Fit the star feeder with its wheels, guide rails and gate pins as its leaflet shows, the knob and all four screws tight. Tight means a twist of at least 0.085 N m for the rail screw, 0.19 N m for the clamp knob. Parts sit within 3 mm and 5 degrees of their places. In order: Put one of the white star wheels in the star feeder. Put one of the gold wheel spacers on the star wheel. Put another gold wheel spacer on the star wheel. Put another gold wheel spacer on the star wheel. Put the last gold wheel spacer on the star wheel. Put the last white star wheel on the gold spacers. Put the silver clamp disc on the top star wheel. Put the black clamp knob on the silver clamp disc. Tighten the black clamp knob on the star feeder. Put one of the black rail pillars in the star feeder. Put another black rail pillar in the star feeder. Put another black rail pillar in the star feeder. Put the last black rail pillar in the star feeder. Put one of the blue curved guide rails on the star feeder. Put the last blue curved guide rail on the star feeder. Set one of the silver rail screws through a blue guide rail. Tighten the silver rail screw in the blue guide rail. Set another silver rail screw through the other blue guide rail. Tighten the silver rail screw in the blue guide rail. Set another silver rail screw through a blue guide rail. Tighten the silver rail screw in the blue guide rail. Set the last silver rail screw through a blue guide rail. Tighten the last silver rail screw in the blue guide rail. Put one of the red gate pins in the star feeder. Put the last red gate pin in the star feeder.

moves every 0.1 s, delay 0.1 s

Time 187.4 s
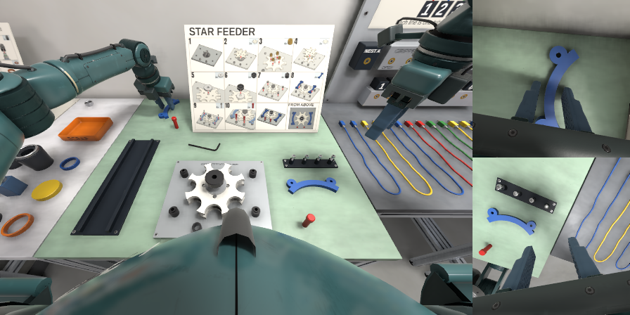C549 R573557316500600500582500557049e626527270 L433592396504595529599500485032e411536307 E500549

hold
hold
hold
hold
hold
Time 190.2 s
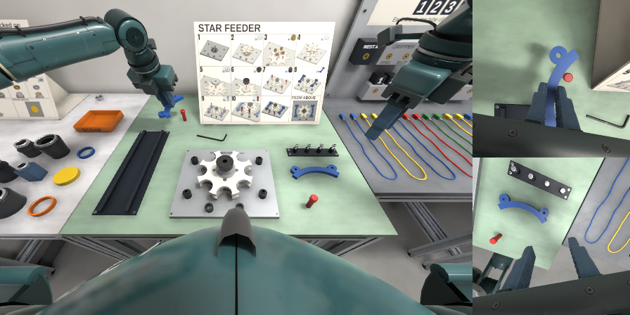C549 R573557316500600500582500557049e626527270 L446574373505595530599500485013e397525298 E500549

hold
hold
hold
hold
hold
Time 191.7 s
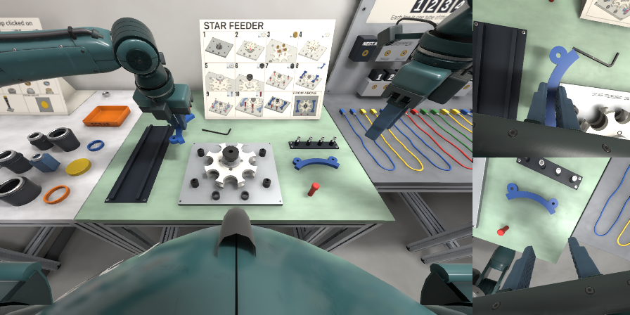C549 R573557316500600500582500557049e626527270 L462574341501595530600500494013e393521293 E500549

L526500451499496500500e511492507
L523504459499497500500e515493509
L518509470500498500500e513496509
L510513485e509502507
L504514498e504507505
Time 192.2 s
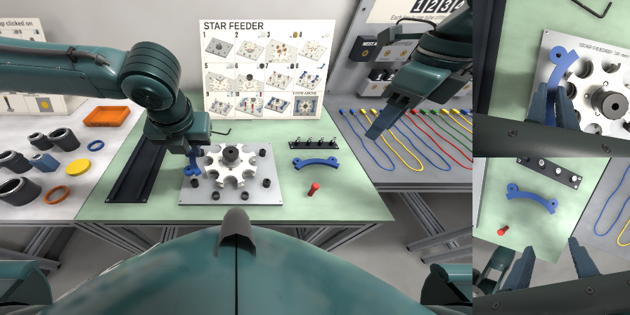C549 R573557316500600500582500557049e626527270 L474576320500595530600500499013e399517297 E500549

L501510501e501504502
hold
hold
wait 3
L500501501500499500500
L500502501
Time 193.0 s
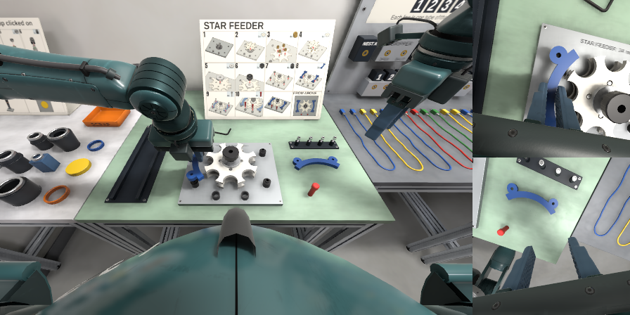C549 R573557316500600500582500557049e626527270 L475580320500595530600500499013e400519298 E500549

L500503500
L500504500
L500504501
L500504501
L500503500
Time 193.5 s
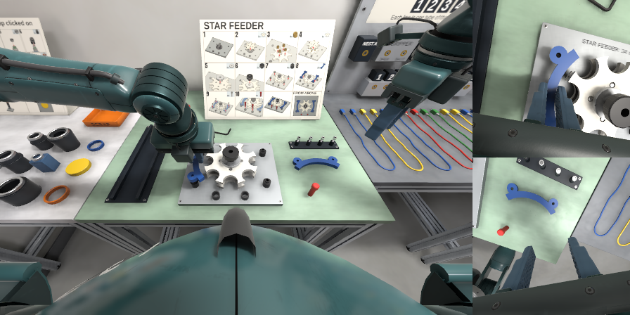C549 R573557316500600500582500557049e626527270 L475581320500595530600500500013e400520299 E500549

L500503500
L500504500
L500505500
L500504500
L500504500
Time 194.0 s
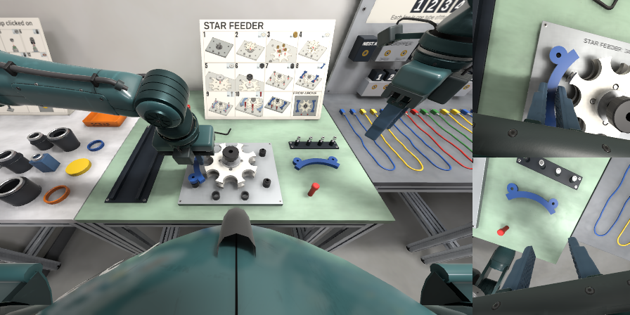C549 R573557316500600500582500557049e626527270 L475584321500595530600500500013e400521299 E500549

L500503500
hold
hold
R497504503500494500483 L500501500499500500510
R493509505500487500500 L500501500499500500509
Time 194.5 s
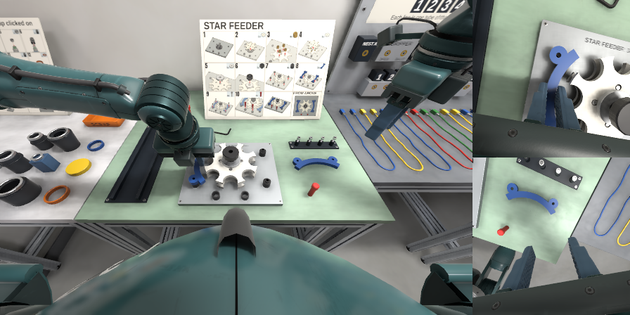C549 R573557316500600500582500557049e626527270 L475585321500595530600500500013e400521299 E500549

R489513508500481500500
R486517510500475500500
R483521512501469500500
R481523513501467500500
R481523514501466500500e489504517
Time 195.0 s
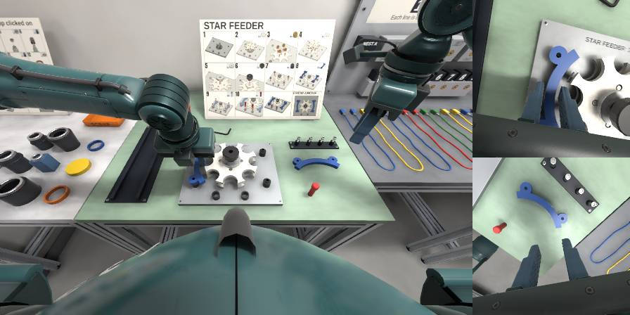C549 R567565321500600499553500585032e623530276 L475585321500596529600500500022e400521299 E500549

R482523514501466500500
R485521511501472500500
R489520507501478500500 L500498500
R494517504501488500500 L500490499
R497515502 L498480498500501500500
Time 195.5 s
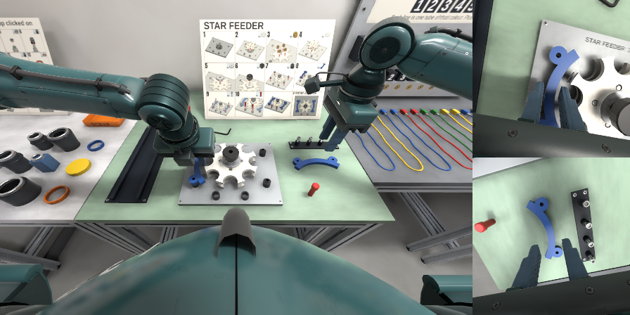C549 R558578327500600500499500600032e618534284 L475585321500596529600500500022e400521299 E500549

R499509501 L489474496498504501500
L477471495496508502500
L464470496493513503500
L454471497491516504500
R500500500 L449472498490518503500
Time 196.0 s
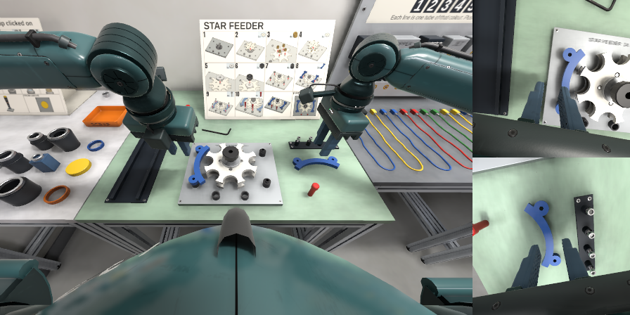C549 R557582328500600500496500600032e617535285 L465570319500597524599503488022e391517291 E500549

L448472498490519503500e472502465
L449472498491518503500
L451474498491518502500
L457481499492516501500
L466490499493513501500
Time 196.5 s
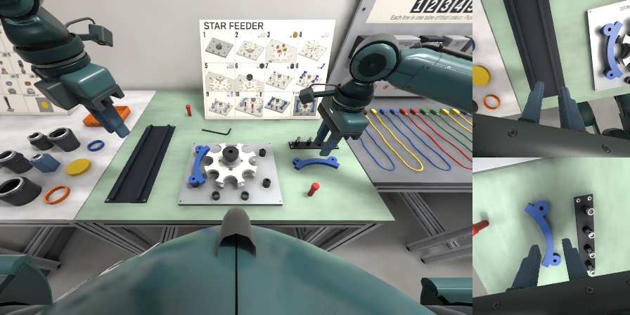C549 R557582328500600500496500600032e618535285 L437555317501600506589502454022e376520273 E500549

L480503500496507502500
L492512500
L498510500
L499503500500500500500
hold
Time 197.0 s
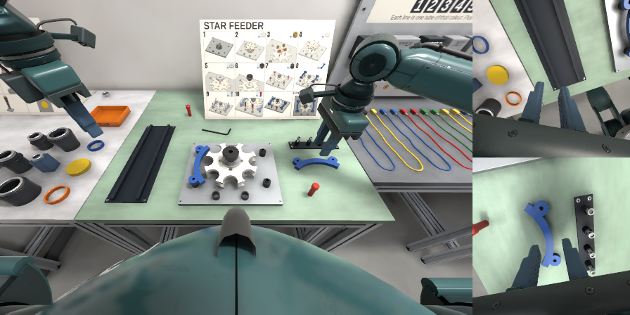C549 R557582328500600500496500600032e618535284 L427556317500600499582500443022e373523269 E500549

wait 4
L501500501
hold
hold
hold
R501508498
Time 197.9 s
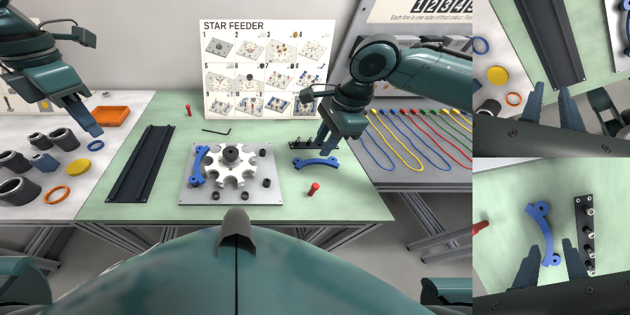C549 R557582328500600500496500600032e617535285 L427556317500600499582500443022e373523269 E500549

R501516497
R501521497
R500522499
R500520499
R500515500
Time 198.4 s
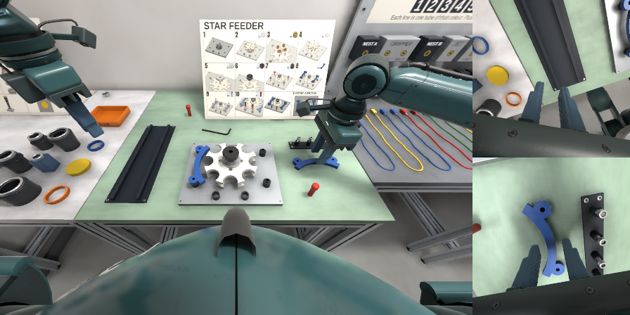C549 R558590327500600500496500600032e618539284 L427556317500600499582500443022e374523269 E500549

R500508500
hold
R500500500
R500500500499500499475
hold
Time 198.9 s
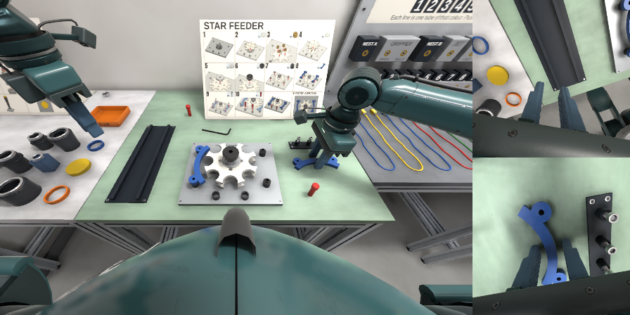C549 R558594327500600500496500600032e618540283 L427556317500600499582500443022e373523269 E500549

R500500500500500500500
hold
hold
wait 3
R500491500
R499481500500502500500
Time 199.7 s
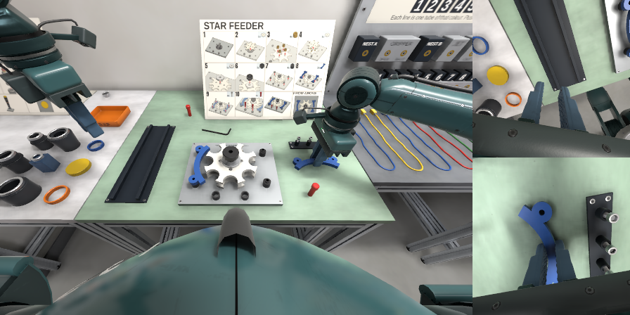C549 R558594327500600500496500600013e618540284 L427556317500600499582500443022e373523269 E500549

R493479498500509500500e497489504 Le500500500
R486482497500516500500
R479486496499525500500
R474490495499532501500
R472492494499534501500
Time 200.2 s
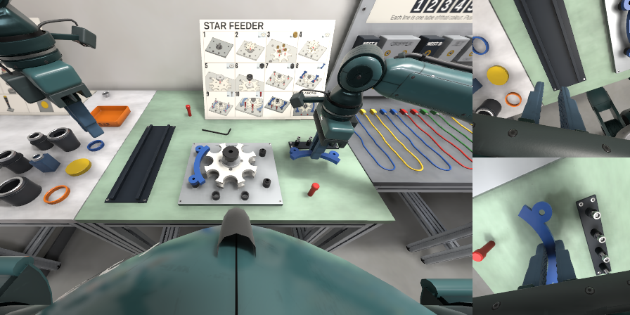C549 R552585326501600500521500598013e615536288 L427556317500600499582500443022e373523269 E500549

R471492494500535501500
R471491495500535501500e482491516
R472491495499535501500e482490515
R472492494499535501500e480492515
R472492494499535501500e480493514
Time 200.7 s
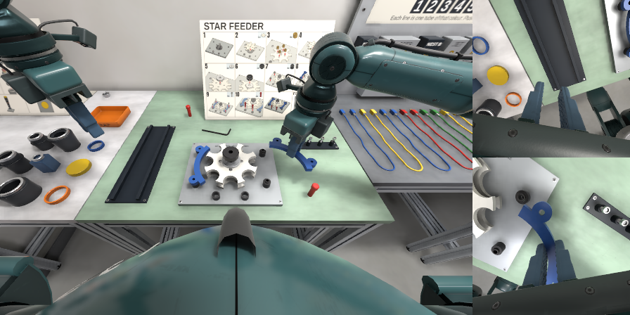C549 R536580323500600500577500564013e605532297 L427556317500600500582500443022e373523269 E500549

R472492494499535501500e480492513
R474494495499533501500
R479499496500527500500
R485505497500520500500
R491510499500511501500
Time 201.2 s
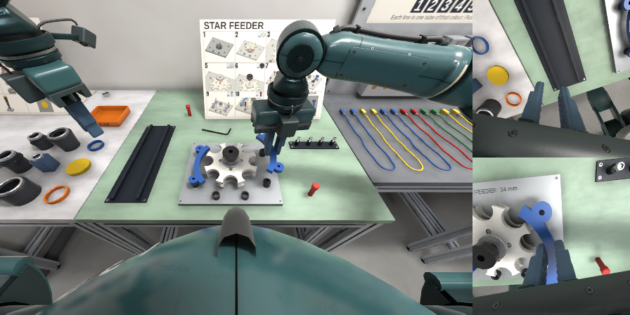C549 R522577320500600500600500508013e594528304 L427556317500600499582500443022e374523269 E500549

R496513500
R499509500
R500503500
hold
hold
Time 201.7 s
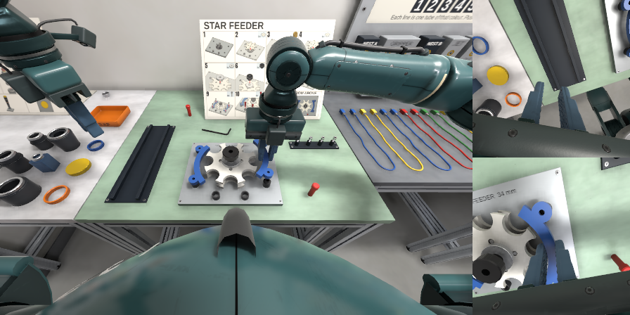C549 R519581320500600500600500498013e592531305 L427556317500600499582500443022e374523269 E500549

hold
R500502499
R501504499
R501505499
R500505499
R500506499
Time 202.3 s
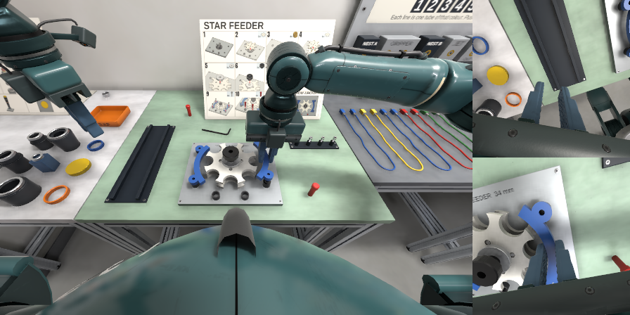C549 R520583320500600500600500499013e593531305 L427556317500600499582500443022e373523269 E500549

R501505499
R501504499
R500504500
R500504500
R500504500
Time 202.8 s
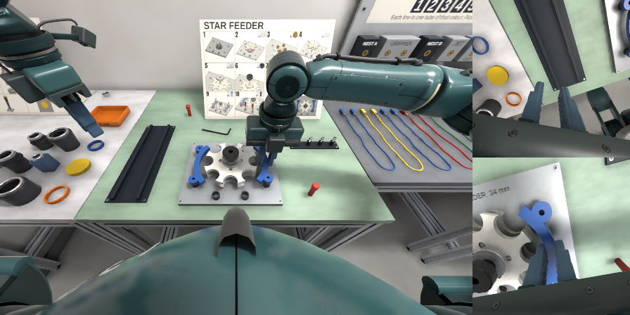C549 R520586319500600500600500499013e593533305 L427556317500600499582500443022e374523269 E500549

R500504500
R500504500
hold
hold
R500500500
hold
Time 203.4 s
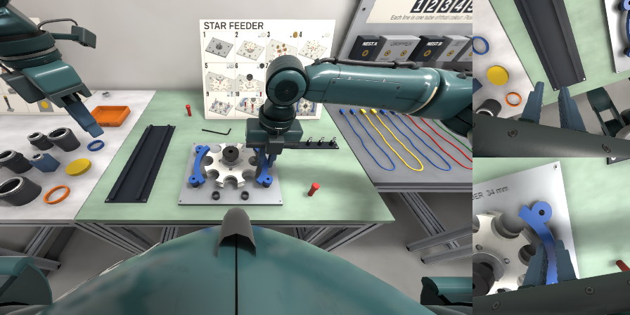C549 R520587319500600500600500499013e593534305 L427556317500600500582500443022e374523269 E500549

hold
hold
R500500500500500500510
R500500500500500500509
hold
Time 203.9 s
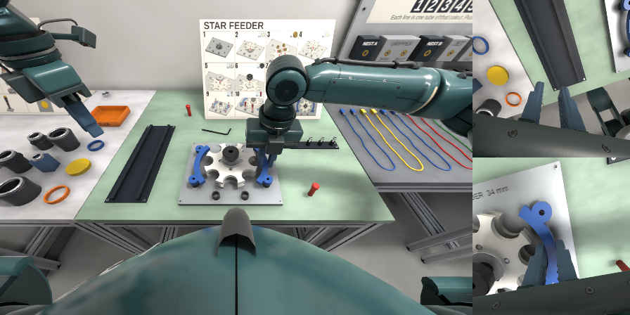C549 R520587319500600500600500499019e593534305 L427556317500600499582500443022e374523269 E500549

hold
R500497500
R500488500
R505481503500497500500
R515480509500490499500
